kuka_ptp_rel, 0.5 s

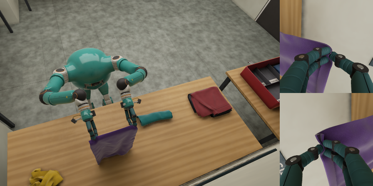R joints 147 52 -65 69 56 -74 -125, 758 -106 1210, 93 5 -37, -37 13 -92, 0, tips 0 -14 146, 12 1 145, -12 0 146. L joints 146 53 -65 69 56 -73 -125, 759 114 1209, 93 -5 -37, 37 13 92, 0, tips 0 14 144, 12 0 145, -12 -2 145. Torso joints 278. Base. Camera 1116 -74 2130, -48 27 -83, 37 92 8

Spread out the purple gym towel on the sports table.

; hold
